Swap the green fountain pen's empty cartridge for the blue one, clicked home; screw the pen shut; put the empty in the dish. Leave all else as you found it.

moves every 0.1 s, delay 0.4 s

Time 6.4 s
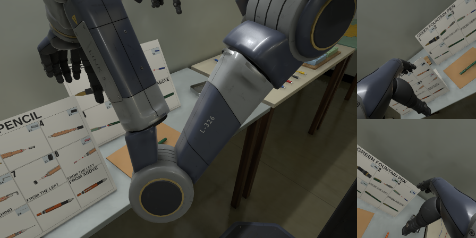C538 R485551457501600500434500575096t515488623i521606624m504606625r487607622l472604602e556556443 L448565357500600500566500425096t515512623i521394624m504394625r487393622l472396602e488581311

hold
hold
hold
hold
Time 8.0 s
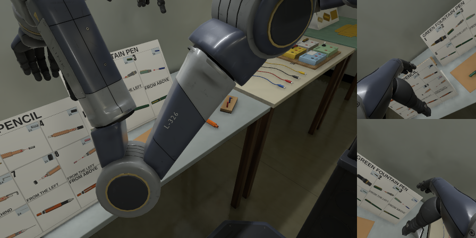C538 R475551459500600500434500575096t515488623i521606624m504606625r487607622l472604602e546555444 L438565359500600500566500425096t515512623i521394624m504397625r487395622l472396602e478581312

Ll501500484
Lr500499497l501500498
Rm500499500 Lr500500498l501500498
Ri498500500m500485500r500492501l500499501 Ll500499497
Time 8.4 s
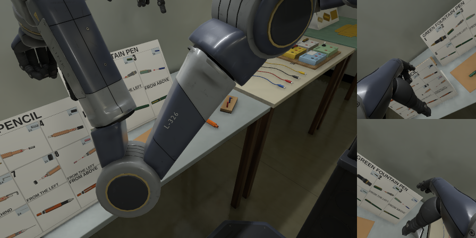C538 R475550459500600500434500575096t515488623i521606624m504606625r487607622l472604602e546555444 L438565359500600500566500425072t515512623i516396624m506455580r490460577l479462579e478581312

Ri496500500m500453485r500462496l502480507
Ri495500500m501445465r502437471l505448498
Rm502457453r502446450l507437471
Ri498500500m502481463r502472451l505457452
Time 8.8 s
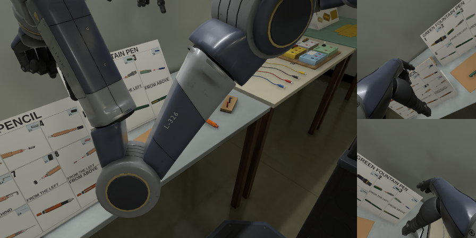C538 R475550459500600500434500575096t515488623i521606624m504603625r487605622l472604602e546555444 L438565359500600500566500425072t515512623i516395624m506457574r490460566l479461561e478581312

Rr501495472l502486460
Rl500500482
Rr500501497
R504502498500499500500t500508501i499492501r500500498l501500498 L504503504t500492501i500508501
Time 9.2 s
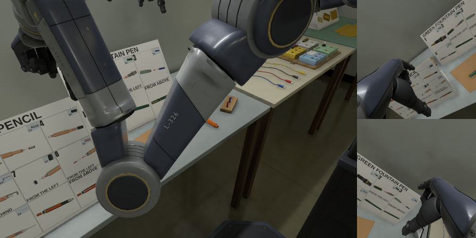C538 R475550459500600500434500575072t515488623i516604624m505546585r489541584l478543590e546555444 L438565359500600500566500425072t515512623i516395624m506457574r490460566l479461560e478581312

R508507496500496500500t500512501i499489501 L508511510500499500500t500488501i500511501e509506497
R512513494500494500500t500513501i500488501 L513520517500498500500t500487501i500512501e516509492
R517518492500492500500t500511498i500487492 L518527522500498500500t500489498i499513492e522511490
R520521490500490500500t500511492i500487487 L522532528500498501500t500489491i500514486e526515497
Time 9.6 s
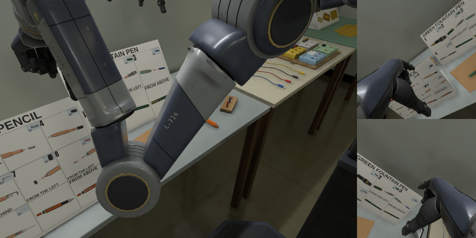C538 R475551459500600500434500575069t515489623i515603624m506543574r490541567l478539561e546556444 L438566359500600500566500425069t515511623i516397624m506457574r490460566l479461560e478581313

R520523489500489500500t501513483i501488483 L524536531500497501500t501487483i501513483e531522510
R520524488500488500500t500510485i501490489 L524538532501497500500t500490485i501510489e536525519
R521525488499488500500t501510489i502490495 L525539531500497500500t500489490i501510496
R522525487499489500500t500511496i501490499 L524539529500497500500t500492497i500503499
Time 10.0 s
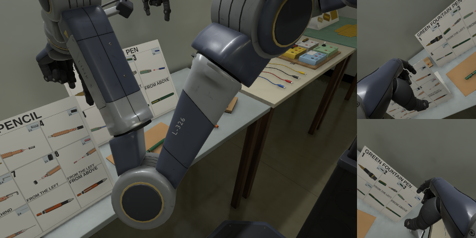C538 R480557456500600500427500568046t515504624i515586622m506543574r490540566l479539560e550562444 L444575367500600500568499427046t515496624i515413622m506457574r490460566l479461560e484585310

R521525487500489500500t501510499i501495500 L523539528501498501500t501494498i501504498m500500499r500500499l500500499
R521525487500488500500t500503500i500495500 L520540526500498501500t500499499i500503500m500499500r501500500
R521524487500488500500 L517541525500498501500t500499499r500500501
R521524488500489500500i500498500 L515544523500498501500t500499500r500500501e572496546
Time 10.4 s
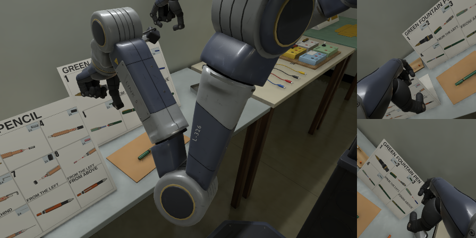C538 R490569450500600500415500552022t517520607i517571608m506543574r490540566l479539560e563577442 L455595382501600500572499430023t516480607i517428608m506457574r490460566l479461560e506597319

R521524489500489500500t500502500 L515548520500498500500t501497500l500500501
R521525488499489500500t501503500 L515551516t501494499i501507498m500500498r500500498l500500499
R519525487500488500500t500500499i500499499 L513550514500499501500t500498500i500500499m500501500r500500499l501500500
R518524487500488500500t500502499i500496499m500500498r500500499l500501499 L511550512500498501500i500499500r500499500e526489508
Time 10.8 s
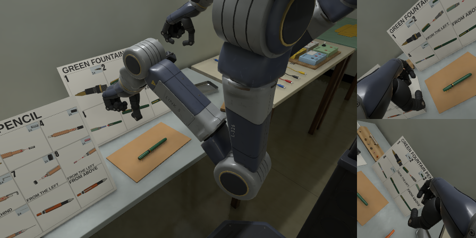C538 R497579445500600501408500539016t517523607i517567608m506543574r490540566l479539560e571585439 L461610392500600501573500432020t516478606i517431608m506456574r490460566l479461559e529601333

R519522488500489499500t500501500i500499500m500501500r501500500l500501500 L509549509m500500501r500500501e516493505
R517520490500491499500t500503499i500498499m500500499r500500499l500500499 L506544506l500500501e507497502
R513517492500493500500t501501500i500502500m500500501r500500501l500500501 L503536503500499500500e502499501
R509512495500495500500m500500501 L502526501
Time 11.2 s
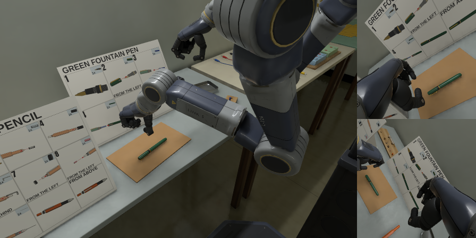C538 R507591439499600500402499520014t517525606i517566607m506543574r490540566l479539559e586595429 L468635400500600500575500434015t517474606i517432607m506457574r490460565l479461559e553595344

R506506497500497500500t500500501 L501515500
R504502498500498500500i500501501 L500507500
hold
hold
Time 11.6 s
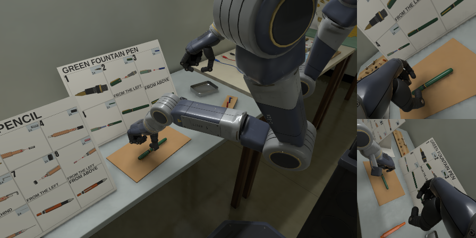C538 R512598436500600500400500509012t517527606i518565607m506543574r490540566l479539559e593598423 L470650402500600500576500434016t516475606i517431608m506456574r490460566l479461560e555594345

hold
hold
hold
R501499498
hold
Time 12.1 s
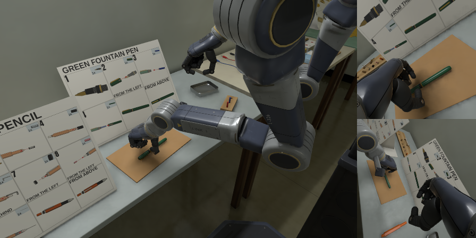C538 R513599436500600500400500507013t517528607i518567608m506543574r490540566l478539560e595599421 L470653403500600500576500435016t516475606i517431608m506456574r490460566l479461560e554594345

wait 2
L500500499
L500503498
L500505498
L500506499
L501506500
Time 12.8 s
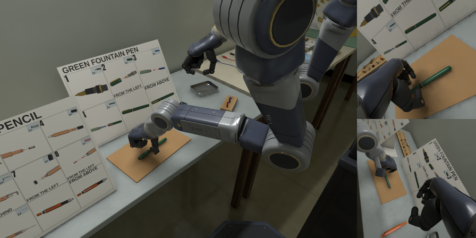C538 R513599435500600500400500507013t517528607i518567608m506543574r490540566l478539560e595599421 L470653403500600500576500435016t516475606i517431608m506456574r490460566l479461560e554594344

L501505500
L500505500500500501500
L501505500
L501506499
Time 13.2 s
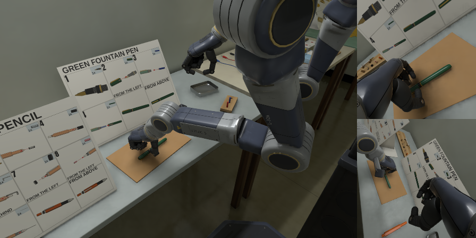C538 R513599435500600500400500507013t517528607i518567608m506543574r490540566l478539560e595599421 L469655402500600500576500435016t516475606i517431608m506456574r490460566l479461560e554594344

L501505499
L501505500
L501505500
L501499499
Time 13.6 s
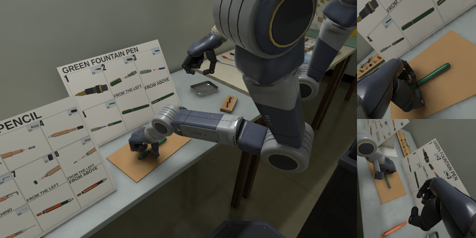C538 R513599435500600500400500507013t517528607i518567608m506543574r490540566l478539560e595599421 L470658403499600500576500435016t516475606i517431608m506456574r490460566l479461560e553594344

hold
hold
hold
hold
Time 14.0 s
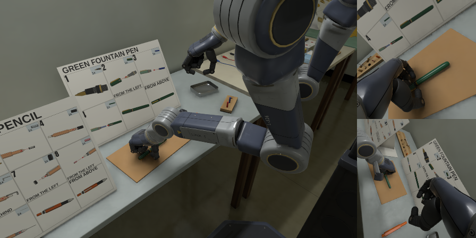C538 R513599435500600500400500507013t517528607i518567608m506543574r490540566l478539560e595599421 L469659403499600500576501435016t517475606i517432607m506456574r490460566l479461560e553594344

hold
Lt501499500i500501500
Lt501495500i500505500
hold
Li500505500
Li501505500
Lt500499500i501505500
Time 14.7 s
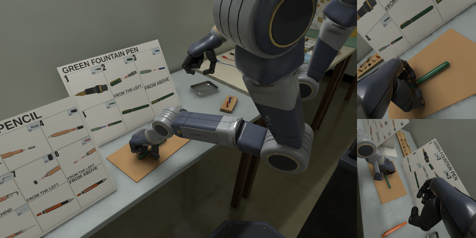C538 R513599435500600500400500507013t517528607i518567608m506543574r490540566l478539560e595599421 L470659403499600500576500435016t517475606i517431607m506456574r490460566l479461560e553594344

Lt500498500i501505500
Lt500497500i500505500
Lt500496500i500505500
Li500505500
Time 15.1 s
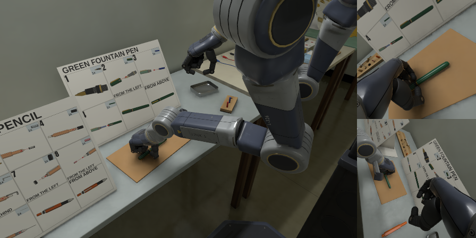C538 R513599435500600500400500507013t517528607i518567608m506543574r490540566l478539560e595599421 L470659403499600500576500435008t518470606i518437608m506456574r490460566l479461560e553594344

Lt500500499i500501499
L501501499t501498498i501503498m500500498r500500498l500500498
Lm500500497r500500497
Lt501496498i501504498m500500497l501500497
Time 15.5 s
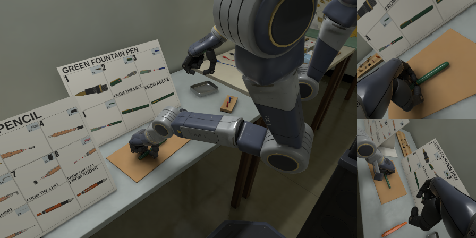C538 R513599435500600500400500507013t517528607i518567608m506543574r490540566l478539560e595599421 L470659403499600500576500435003t517467607i518442608m506456574r490460566l479461560e553594344

Lt500497499m500500497r500500497
L501501500m500500497r500500497l501499498
Lm500500497r500500497l500500498
Lm500500497r500500497l500500498
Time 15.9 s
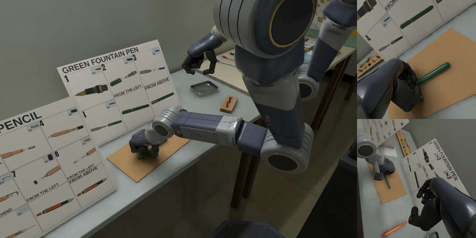C538 R513599435500600500400500507013t517528607i518567608m506543574r490540566l478539560e595599421 L470659403499600500576500435002t518466606i519443608m506456572r490460564l479461558e553594344

hold
Lm500500497r500499498l500499498
hold
hold
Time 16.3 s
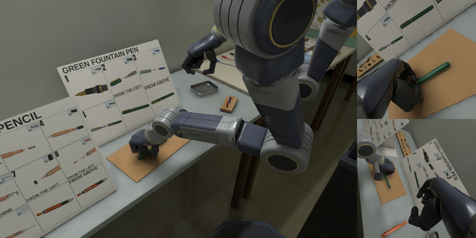C538 R513599435500600500400500507013t517528607i518567608m506543574r490540566l478539560e595599421 L470659403499600500576500435002t518466606i519443607m506456568r490460561l479460555e553594344

L501495500t500496498i501506498r499499499
L501491500t501490495i502511495m500500501
L501489499t501483491i503517490m500499500r500499499
L501489499t502482489i503517488m500499499r500499499l500499499
L500491499t502481489i502518488m500499498r500499498l500499498
L500493500t503481490
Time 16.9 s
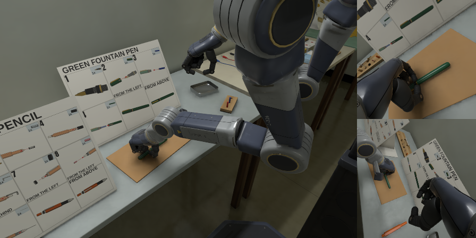C538 R513599435500600500400500507013t517528607i518567608m506543574r490540566l478539560e595599421 L470658403499600500576500435001t518466606i519443608m506456565r490459558l479459553e553594344

L500496499m500500499r500499499
L500498499t504482490m500500499
hold
hold
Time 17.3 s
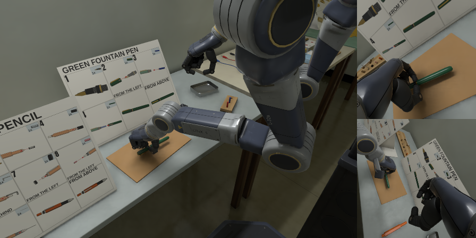C538 R513599435500600500400500507013t517528607i518567608m506543574r490540566l478539560e595599421 L470654403499600500576500435000t517465605i519444608m506455564r490458557l478458552e554594344

hold
Ll501502502
hold
Ll502502502
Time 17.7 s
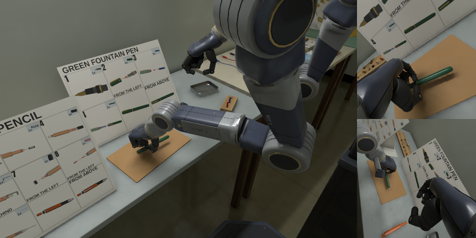C538 R513599435500600500400500507013t517528607i518567608m506543574r490540566l478539560e595599421 L470653403499600500576500435000t517465606i519444608m506455563r490457556l478458551e554594344

Ll502502502
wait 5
R496501496 L501497499504500496500
R492502491 L502495498509500491500
R487503487 L501493498513500487500
R484504485 L502491499515500484500
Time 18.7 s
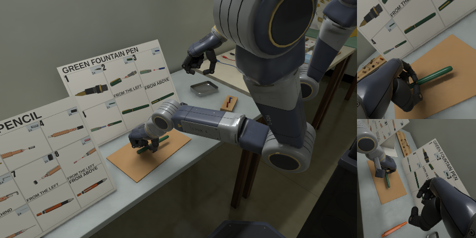C538 R513599435500600500400500507013t517528607i518567608m506543574r490540566l478539560e595599421 L470653403499600500576500435000t517465606i519444608m506455563r490457557l480462554e554594344

R481505483 L503490499517500482500
R480505482 L503490499518500481500
R480505481 L504490499519500480500e482505500
R480505481 L504490499519500480500e482505500
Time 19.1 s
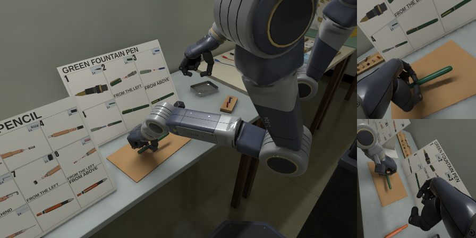C538 R509600432500600500400500507013t517528607i518567608m506543574r490540566l478539560e593598422 L471651403514598514576498435000t517465606i519444608m506455563r490457557l480462554e549596341

R480505482 L503491498519500480500
R481505482 L504491499519500480500
R481504482 L504492500519500480500
R480504482 L504492500519500480500
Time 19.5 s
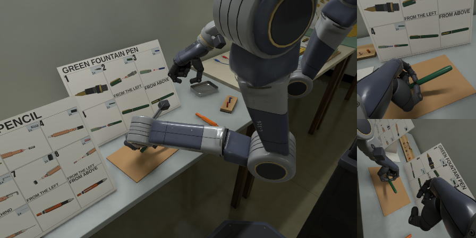C538 R500603424500600500400500507013t517528607i518567608m506543574r490540566l478539560e588597424 L473646404541583538574494434000t517465606i519444608m506455563r490457557l480462554e542598341

R480505481 L505492500519500480500
R481505481 L506492500519500480500
R482505482 L506492500518500481500
R484504484 L505493500517500483500
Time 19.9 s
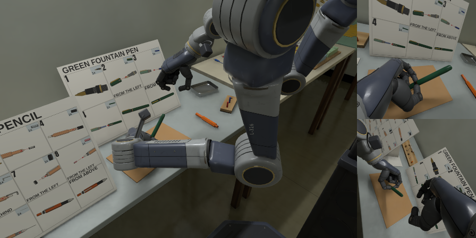C538 R491605416500600500400500507013t517528607i518567608m506543574r490540566l478539560e581595425 L475642404562553558572491431000t517465606i519444608m506455563r490457557l480462554e534600338

R487502487 L505494501514499486500
R490501490 L504495501510499489500
R493501494 L504496501506500493500
R497501497 L504498500504500496500
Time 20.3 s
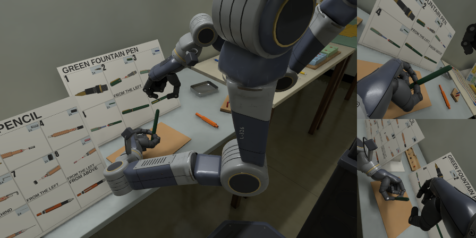C538 R482608409500600500400500507013t517528607i518567608m506543574r490540566l478539560e574592425 L478637405572516567569490429000t517465606i519444608m506455563r490457557l480462554e527601334

R500500499
hold
hold
R501499500 L501499500
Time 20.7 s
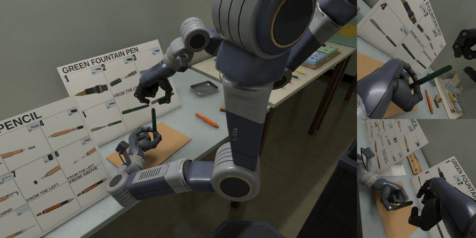C538 R478609405500600500400500507013t517528607i518567608m506543574r490540566l478539560e571591425 L479635405572497569568489428000t517465606i519444608m506455563r490457557l480462554e525601332

hold
R501499501 L502499501
R502499501
hold
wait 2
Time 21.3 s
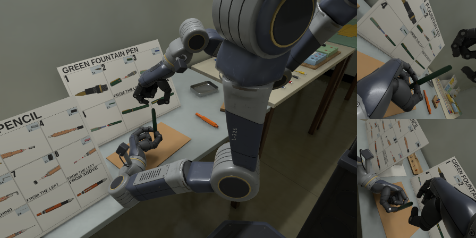C538 R477609405500600500400500507013t517528607i518567608m506543574r490540566l478539560e571591425 L479635405572495569568489428000t517465606i519444608m506455563r490457557l480462554e525601332

R501506498500500499500t500502499i500498499
R500513497500500498500t500505498i500495498m500500498r500500498l500500498
R500517498t500502499i500498499m500500499r500500499l500500499
R501516499t501505499i501496499m500500498r500500498l501500498
